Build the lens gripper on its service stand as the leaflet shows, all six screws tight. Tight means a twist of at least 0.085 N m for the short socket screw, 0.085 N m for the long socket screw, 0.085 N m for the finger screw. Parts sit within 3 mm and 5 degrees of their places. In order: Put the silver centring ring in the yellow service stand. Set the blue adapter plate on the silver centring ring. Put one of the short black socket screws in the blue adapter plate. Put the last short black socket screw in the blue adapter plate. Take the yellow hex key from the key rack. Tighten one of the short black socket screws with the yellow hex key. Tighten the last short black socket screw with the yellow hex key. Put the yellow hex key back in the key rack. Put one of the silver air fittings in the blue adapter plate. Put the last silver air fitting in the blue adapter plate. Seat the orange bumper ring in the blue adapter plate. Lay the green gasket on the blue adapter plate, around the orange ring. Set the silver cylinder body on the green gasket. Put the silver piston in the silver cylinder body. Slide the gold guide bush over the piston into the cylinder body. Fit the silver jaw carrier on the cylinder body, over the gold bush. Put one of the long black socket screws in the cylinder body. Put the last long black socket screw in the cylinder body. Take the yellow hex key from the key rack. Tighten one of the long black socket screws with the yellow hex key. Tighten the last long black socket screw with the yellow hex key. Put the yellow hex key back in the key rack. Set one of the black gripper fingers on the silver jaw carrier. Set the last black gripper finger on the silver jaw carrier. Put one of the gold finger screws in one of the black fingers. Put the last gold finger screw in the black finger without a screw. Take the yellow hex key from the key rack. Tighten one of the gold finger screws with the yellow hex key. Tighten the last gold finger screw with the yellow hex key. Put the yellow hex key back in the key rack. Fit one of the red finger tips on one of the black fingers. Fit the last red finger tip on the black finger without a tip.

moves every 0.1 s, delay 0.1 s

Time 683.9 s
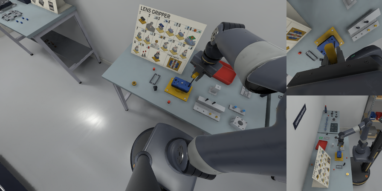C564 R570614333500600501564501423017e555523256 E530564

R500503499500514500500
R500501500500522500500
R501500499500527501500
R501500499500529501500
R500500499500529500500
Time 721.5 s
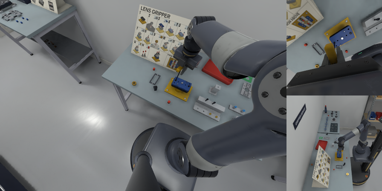C564 R553615343500600501567500425017e552524265 E530564

R501500499500529501500
R500500498501529501500
R500500499500530500500
R500500499500530500500
R500500499500530501500
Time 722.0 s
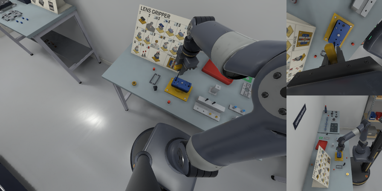C564 R553615343501600500517500402017e552524265 E530564

R500500499500529501500
R500500499500529501500
R500500499500530500500
R500500499500530500500
R499500499500530500500
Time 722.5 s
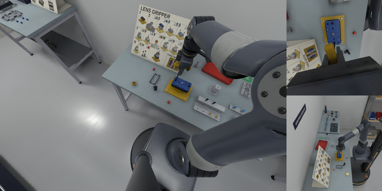C564 R553615342501600500462500408017e552524265 E530564

R500500499500530501500
R500500499500530501500
R500499499500530501500
R500499499500530500500
R500499499500529500500
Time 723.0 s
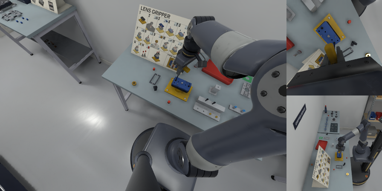C564 R553615342501600499418500442017e552524265 E530564

R501499499500530501500
R501499499500528501500
R500499499500518500500
R500499499500498500500
hold
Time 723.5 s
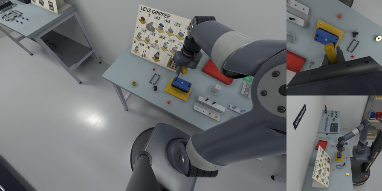C564 R553615342500600499402500480017e552524265 E530564

hold
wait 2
R501490499
R502481499500497500500
R509479498500482500500
R518482497500465500500
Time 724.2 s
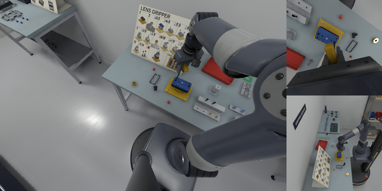C564 R553611342500600499404499473017e552524264 E530564

R525488497500456500500
R528494496500453500500
R529497496500451500500
R529498496500451500500
R528499496500451499500
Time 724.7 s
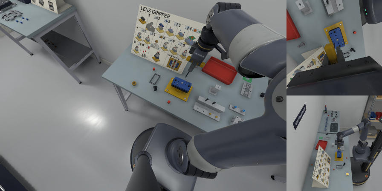C564 R566606341500600499451499413017e554524261 E530564

R528500496500451499500
R529500496500451500500
R530501496500451500500
R528501496500451499500
R527501496500451499500
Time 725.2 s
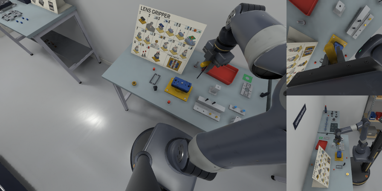C564 R581606339500600500541500409017e557524262 E530564

R529501496500451500500
R529501496500451500500
R528501496500451500500
R528501496500451500500
R529502496500451500500
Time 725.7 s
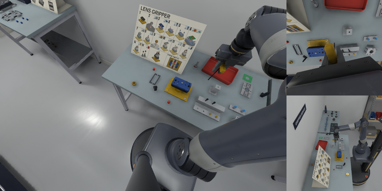C564 R596607337500600501597501477017e562525264 E530564

R528503495501451499500
R527504494501451499500
R527506496500452500500
R524511497500456500500
R518515497500464499500
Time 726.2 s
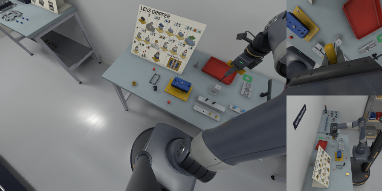C564 R612609335498600501577500564017e568526268 E530564

R510514498500479499500
R504512499500492500500
R501507499
R500504499
hold
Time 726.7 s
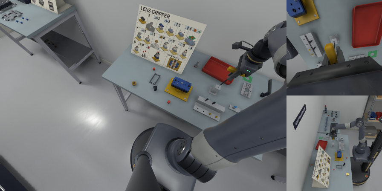C564 R617616335498600501550500586017e571528271 E530564

R499500499
hold
hold
hold
R500501499
R500503499
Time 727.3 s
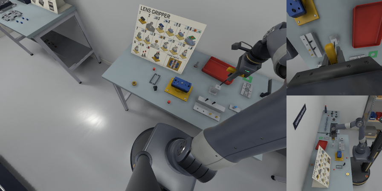C564 R617616334498600501551500586017e571528271 E530564

R500504499
R500505499
R500505499
R501505499
R500505499
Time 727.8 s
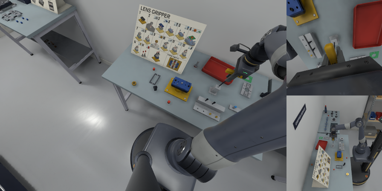C564 R617619334498600501551500586017e572528271 E530564

R500505499
R500505499
R500505499
hold
hold
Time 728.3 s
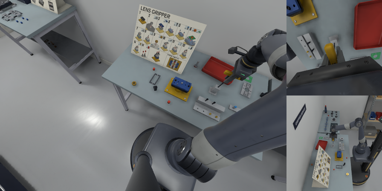C564 R617622334498600501551500586017e573529272 E530564

hold
R500507499
R500516499
R500521499
R500522499
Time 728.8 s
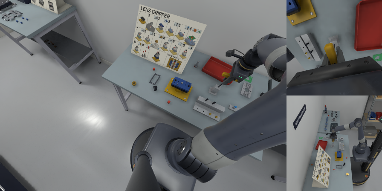C564 R617627334498600501551500586017e573530273 E530564

R500516500
R500509500
R500503499
hold
hold
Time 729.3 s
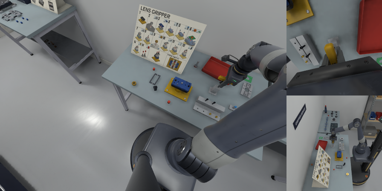C564 R617634334498600501551500586017e575531276 E530564

hold
R499500499500500500510
R499500499500500500509
hold
R500499500
R500493500
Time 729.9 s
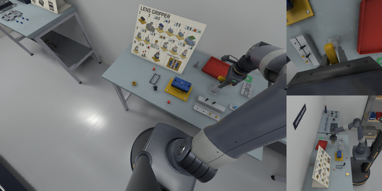C564 R617634334498600501551500586026e575531276 E530564

R501483499
R501471499
R501462499
R505461493500495500500
R513468481500487500500
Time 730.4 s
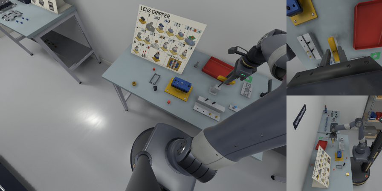C564 R617620334499600501550500587026e573529272 E530564

R521482470500481499500
R526499464500478499500
R528512461500476500500
R528519462500476500500
R524527465500476499500
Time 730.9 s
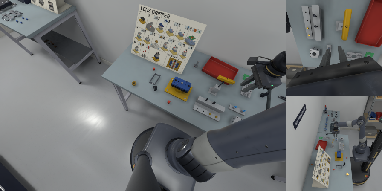C564 R630617317499600501513499599026e573527264 E530564

R520534471500477499500
R515539478499478499500
R509541487500481499500
R503534494500487499500
R501519498500494500500
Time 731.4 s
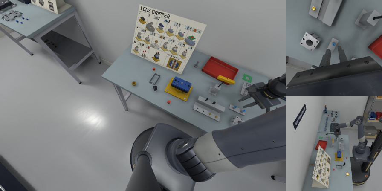C564 R638637305499600501474499597026e581529265 E530564

R500507499
R500502500
R499500500
hold
hold
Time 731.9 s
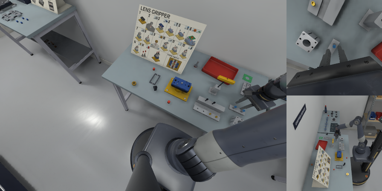C564 R638640305499600501471499596026e584531267 E530564

hold
R498507499
R497513499
R498513500
R499510500
R500506499
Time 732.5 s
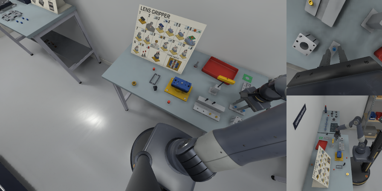C564 R638645305499600501471499596026e586532268 E530564

hold
hold
hold
R499500500500500499474
hold
R500499500500500500500
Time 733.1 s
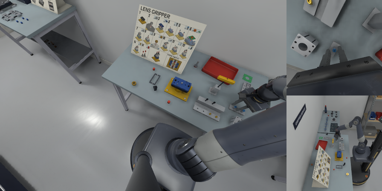C564 R637646305500600500471500596022e586532268 E530564

hold
hold
hold
R500494499
R500485499
R493476503500504500500
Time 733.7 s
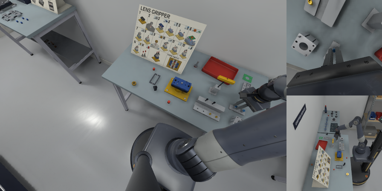C564 R638644305500600501472499596011e586532268 E530564

R479470509500511500500
R467471516500517500500
R459477519500519500500
R456483521500519501500
R454486522500520501500
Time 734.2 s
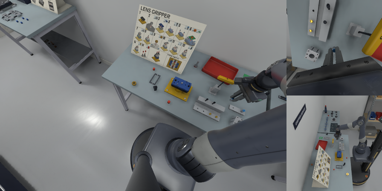C564 R622631312501600500497500600011e573527264 E530564

R454487522500520501500
R453487522500520501500
R453487522501520501500
R454488522501519501500
R454489522500519501500
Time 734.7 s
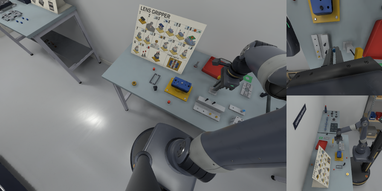C564 R597624324500600501534499594011e562524261 E530564

R453490523500520501500
R455495522500519501500
R461504519501516501500
R472510513501511501500
R487512506500505501500
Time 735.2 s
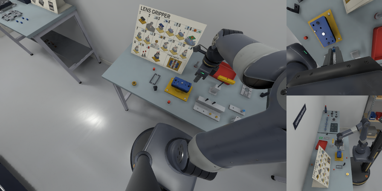C564 R574622335500600501563500578011e557524262 E530564

R498510501
R501506500
R501503500
hold
hold
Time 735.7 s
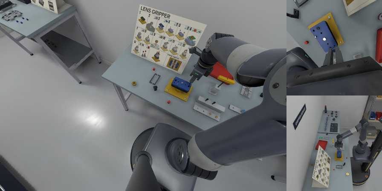C564 R573626336499600500565500576011e557525266 E530564

hold
R500501499
R500503499
R500505500
R500505500
R500505500
R500505499
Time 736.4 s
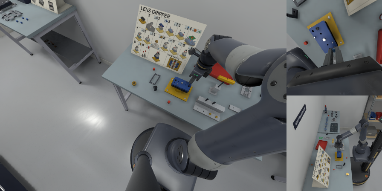C564 R572628337499600500565500576011e557525267 E530564

R500505499
R501504499
hold
hold
R500503500
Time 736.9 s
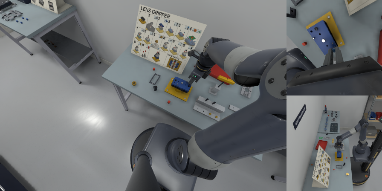C564 R572630337499600500565500576011e557525268 E530564

R500506500
R500509500
R500512499
hold
hold
R500504499
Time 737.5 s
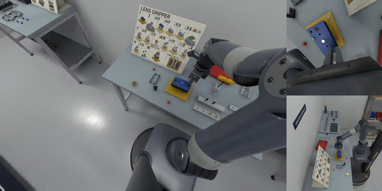C564 R573631337499600501565500576011e558525269 E530564

R500499499
R500498499
hold
hold
R500499499
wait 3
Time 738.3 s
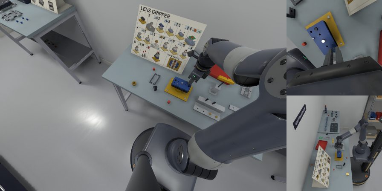C564 R572631337499600500565500576011e557525268 E530564

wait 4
R500499499500500500515
hold
hold
hold
R501498500
R501489499
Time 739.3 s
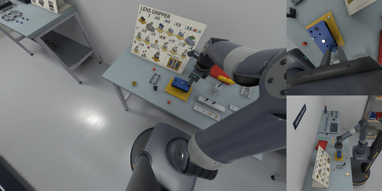C564 R572630337499600500565500576026e557525268 E530564

R504480497
R518479490
R534484483
R543494479
R545502477
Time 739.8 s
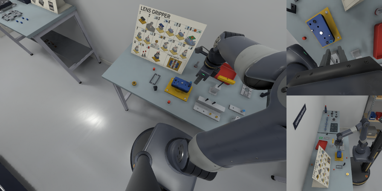C564 R580622333499600501565500576026e558524262 E530564

R547506476
R546508476
R546509476
R547509476
R546508476
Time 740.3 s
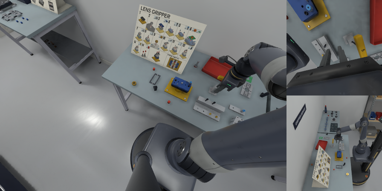C564 R605625320499600501565500576026e564524261 E530564

R546509476
R547509477
R547509477500500498500
R546510476
R543513477
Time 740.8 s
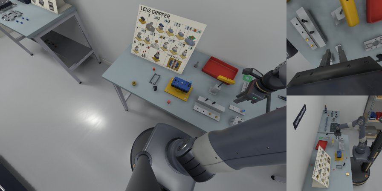C564 R630630308499600501565500576026e575527263 E530564

R538519481
R529522486
R515518492
R505510498
R500504500
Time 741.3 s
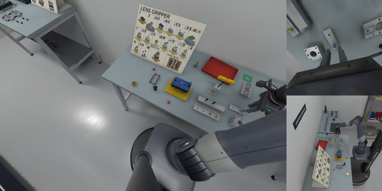C564 R647639299500600501565499576026e588532265 E530564

hold
hold
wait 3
R499500500
hold
hold
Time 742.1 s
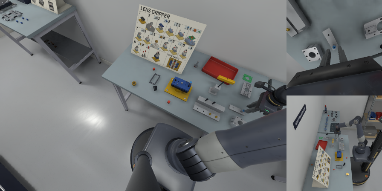C564 R647640299500600501565499576026e588532265 E530564

R500500500
R500506500
R500513499
R499514499
R499510500
R499505500
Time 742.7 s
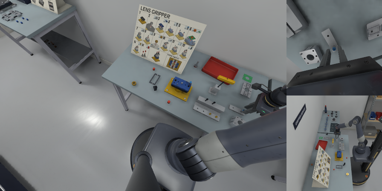C564 R647645299501600501565499576026e590533266 E530564

hold
hold
hold
R500499499500500500474
hold
hold
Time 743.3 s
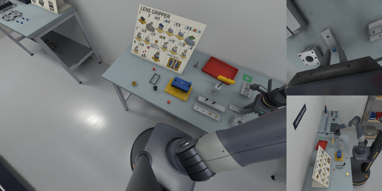C564 R647646299500600501565499576022e591534267 E530564

hold
hold
hold
R500495500
R500485500
R492476503
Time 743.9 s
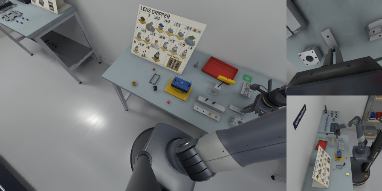C564 R647645299500600501565499576010e591534267 E530564

R478472508
R465474513
R458480516
R454486518
R453489519
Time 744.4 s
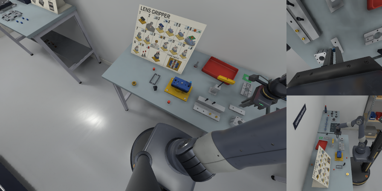C564 R634633305501600501565499576010e577528263 E530564

R452490519
R453491519
R453492519
R453492519
R453491519
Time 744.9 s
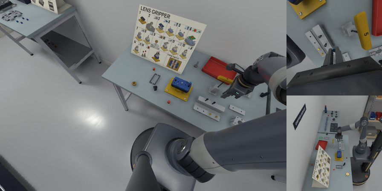C564 R608628315501600500565499576010e564524259 E530564

R453491519
R453492519
R453491519
R453491519
R453492519
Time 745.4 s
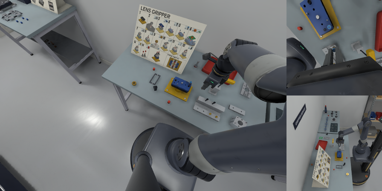C564 R582623326501600500565499576010e557523257 E530564

R452493520
R453494520
R456499518
R461507516
R473513512
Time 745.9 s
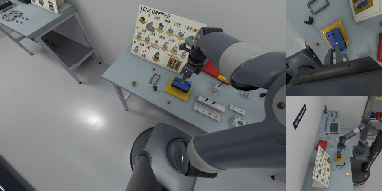C564 R557620336501600500565499576010e553523261 E530564

R488513506
R498510501
R501506499
R501503499
hold
